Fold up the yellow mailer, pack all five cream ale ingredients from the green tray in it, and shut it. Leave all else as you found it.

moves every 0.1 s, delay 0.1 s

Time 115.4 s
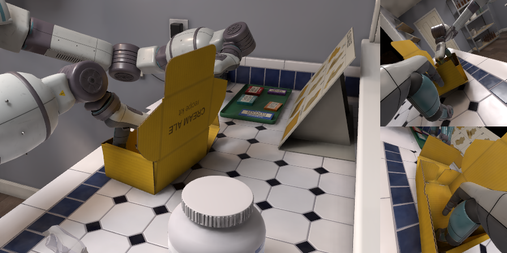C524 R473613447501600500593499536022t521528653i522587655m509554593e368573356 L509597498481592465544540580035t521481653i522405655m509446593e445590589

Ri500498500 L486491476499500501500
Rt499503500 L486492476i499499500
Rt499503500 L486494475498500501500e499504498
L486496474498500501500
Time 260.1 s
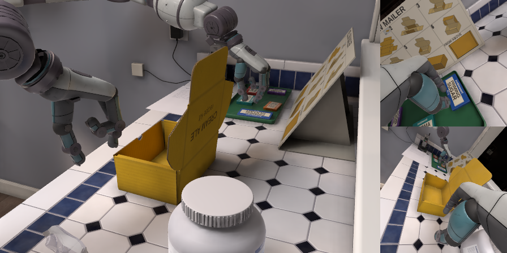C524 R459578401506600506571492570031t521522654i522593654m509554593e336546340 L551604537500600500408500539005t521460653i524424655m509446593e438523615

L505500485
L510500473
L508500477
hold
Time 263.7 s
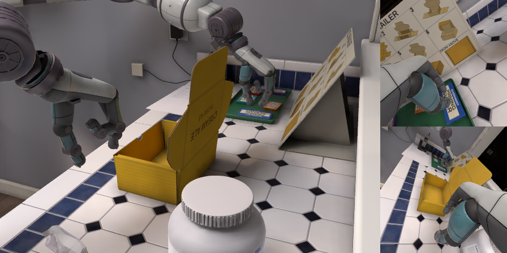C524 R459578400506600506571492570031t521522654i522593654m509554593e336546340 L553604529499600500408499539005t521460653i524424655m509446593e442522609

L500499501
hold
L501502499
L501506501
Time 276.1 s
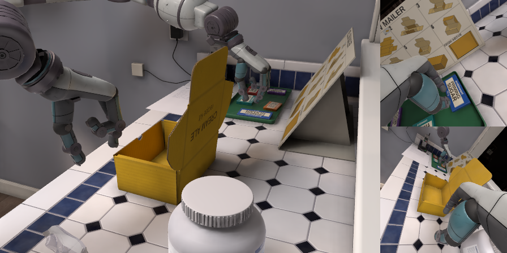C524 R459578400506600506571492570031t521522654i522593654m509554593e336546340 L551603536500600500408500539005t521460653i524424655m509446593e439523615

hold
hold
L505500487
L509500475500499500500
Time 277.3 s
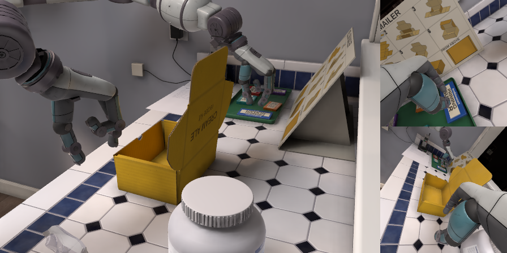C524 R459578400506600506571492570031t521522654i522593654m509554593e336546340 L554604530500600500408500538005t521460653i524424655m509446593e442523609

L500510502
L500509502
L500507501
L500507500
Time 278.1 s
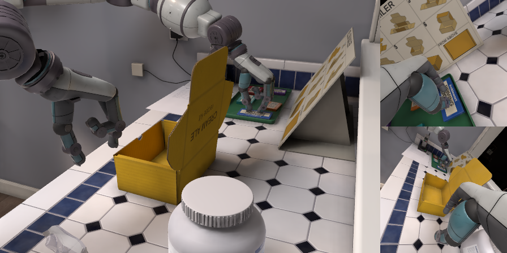C524 R459578400506600506571492570031t521522654i522593654m509554593e336546340 L553610531500600500408500538005t521460653i524424655m509446593e442525609

L496501510
L495501511
L496501510
L497500510
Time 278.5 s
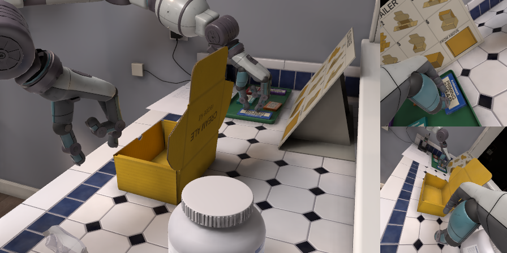C524 R459578401506600506571491570031t521522654i522593654m509554593e336546340 L551610536500600500408500539005t521460653i524424655m509446593e440524613

L498495507
L499489503
L500484499
L500484499
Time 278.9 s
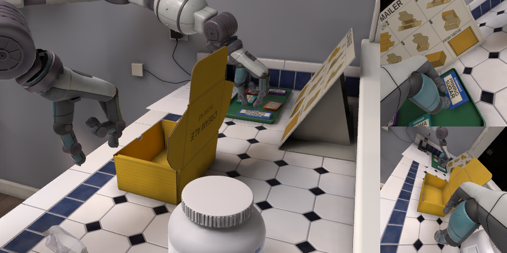C524 R459578401506600506571492570031t521522654i522593654m509554593e336546340 L551605537500600500408500538005t521460653i524424655m509446593e439524615

L500490499
hold
hold
hold
L505500486
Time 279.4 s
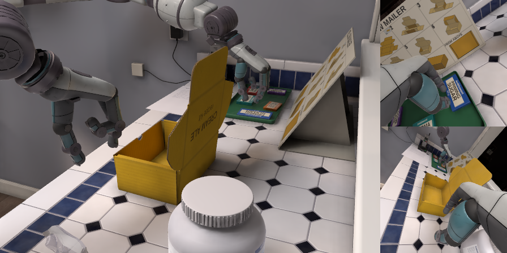C524 R459578400506600506571492570031t521522654i522593654m509554593e336546340 L551603537500600500408500538005t521460653i524424655m509446593e438523615

L509500475
L507501478
Le504497494
hold
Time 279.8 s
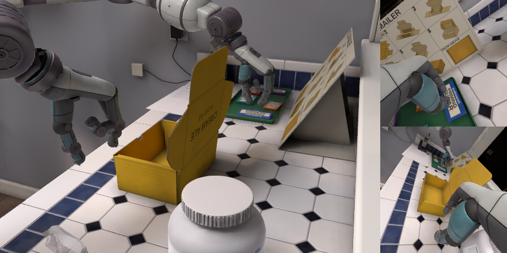C524 R459578400506600506571492570031t521522654i522593654m509554593e336546340 L554604529499600500408499538005t521460653i524424655m509446593e442523609

hold
L499503502
L500507501
L501510500
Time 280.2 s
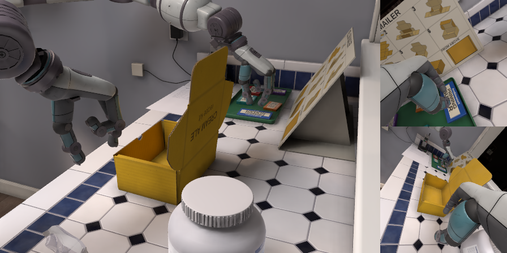C524 R459578401506600506571492570031t521522654i522593654m509554593e336546340 L553605530500600500408500538005t521460653i524424655m509446593e442523609

L501510500
L500509501
L500507501
L500506500
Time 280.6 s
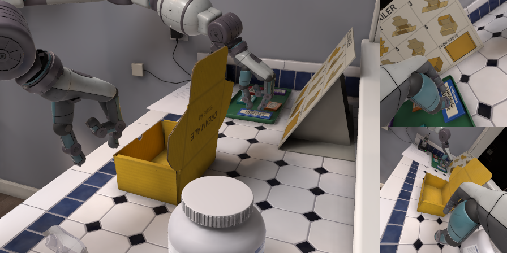C524 R459578401506600506571492570031t521522654i522593654m509554593e336546340 L554609530500600500408500538005t521460653i524424655m509446593e442524609

L499505500
L498503504
L497501508
L496501511
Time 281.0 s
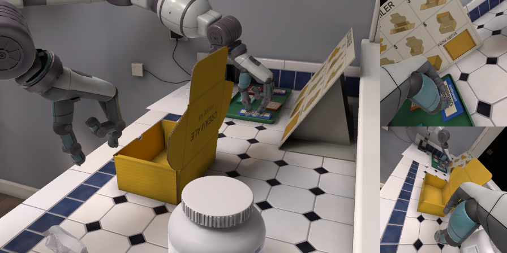C524 R459578400506600506571492570031t521522654i522593654m509554593e336546340 L553610531500600500408500538005t521460653i524424655m509446593e442525610

L495501511
L495501510
L496500509
L498495506
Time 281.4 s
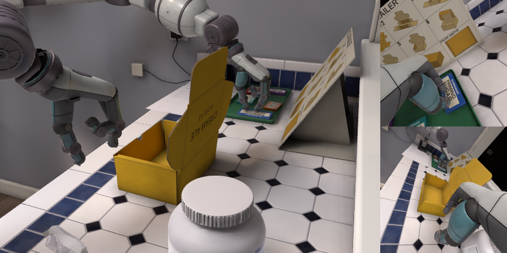C524 R459578401506600506571491570031t521522654i522593654m509554593e336546340 L551610535500600500408500539005t521460653i524424655m509446593e439525614

L500488502
L500484500e498492502
L500485500e499492501
L500490499
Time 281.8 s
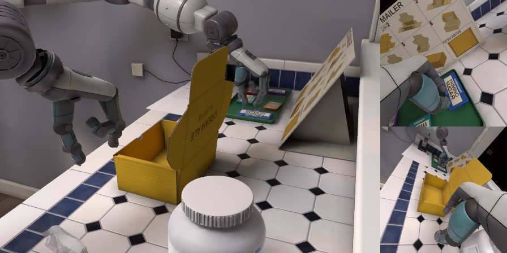C524 R459578401506600506571492570031t521522654i522593654m509554593e336545340 L551605537500600500408500538005t521460653i524424655m509446593e438523615

hold
L501500500
hold
hold
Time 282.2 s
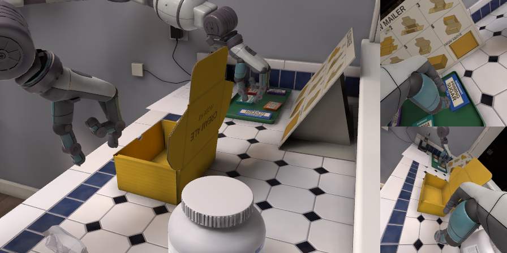C524 R459578401506600506571492570031t521522654i522593654m509554593e336546340 L551604537500600500408500538005t521460653i524424655m509446593e438522615

hold
L504500486
L508500474
L507500478
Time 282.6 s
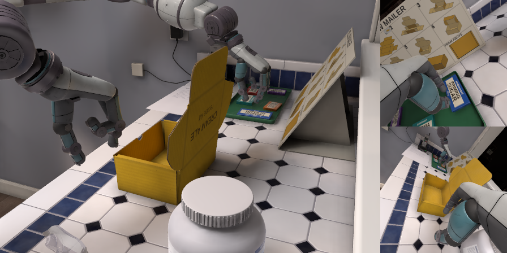C524 R459578401506600506571492570031t521522654i522593654m509554593e336546340 L552603533500600500408500539005t521460653i524424655m509446593e441523611

L503501492
hold
hold
hold
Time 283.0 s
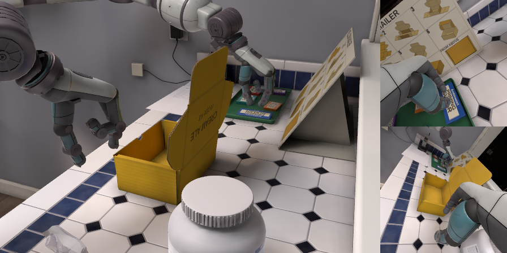C524 R459578400506600506571492570031t521522654i522593654m509554593e336546340 L553604529500600500408500538005t521460653i524424655m509446593e442523610

hold
L501504500
L501508502
L502510503500501500500
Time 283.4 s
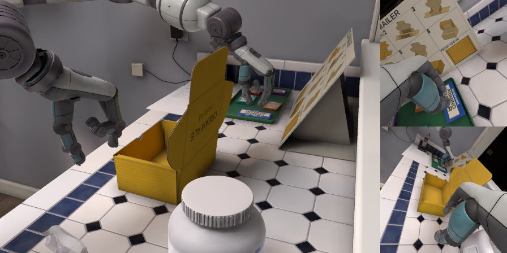C524 R459578400506600506571492570031t521522654i522593654m509554593e336546340 L553605530500600500408500538005t521460653i524424655m509446593e442523609

L502509503
L501507502
L500506501
L500506500
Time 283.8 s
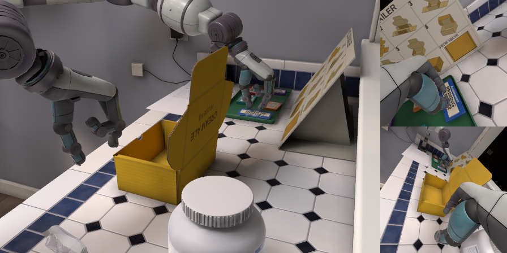C524 R459578401506600506571492570031t521522654i522593654m509554593e336546340 L554608531500600500408500539005t521460653i524424655m509446593e442525609

L500506500
L498504504
L496501508e496496506
L495501511
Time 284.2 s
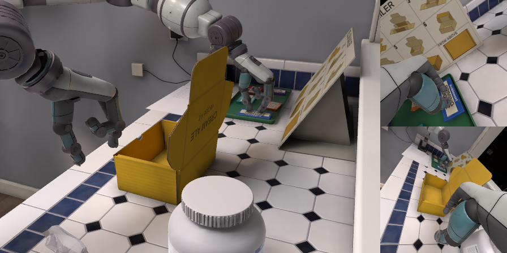C524 R459578400506600506571492570031t521522654i522593654m509554593e336546340 L553610532500600500408500539005t521460653i524424655m509446593e442525610

L496501511
L496501511
L496500510
L498495506
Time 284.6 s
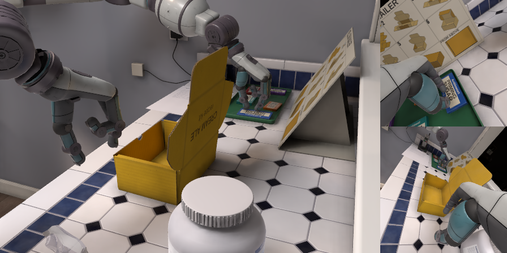C524 R459578400506600506571492570031t521522654i522593654m509554593e336546340 L551610537500600500408500539005t521460653i524424655m509446593e439524614

L499488502
L500484499
L500485500
L500491500
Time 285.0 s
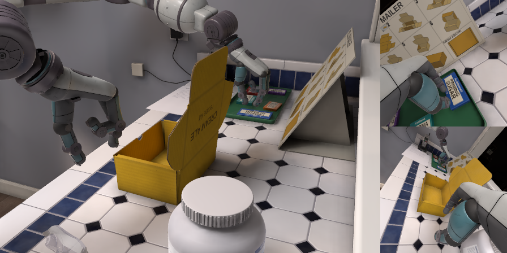C524 R459578401506600506571492570031t521522654i522593654m509554593e336546340 L551605537500600500408500539005t521460653i524424655m509446593e438523615

hold
hold
L505500485
L509500473
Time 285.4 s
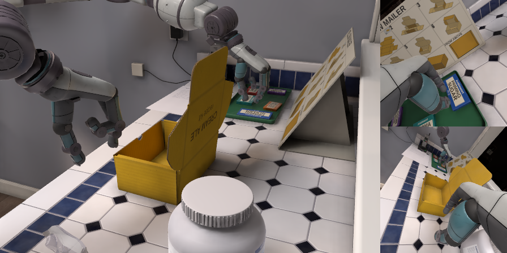C524 R459578401506600506571492570031t521522654i522593654m509554593e336546340 L552604536500600500408500539005t521460653i524424655m509446593e439523614

L507500477
L503501492
L500500500
hold
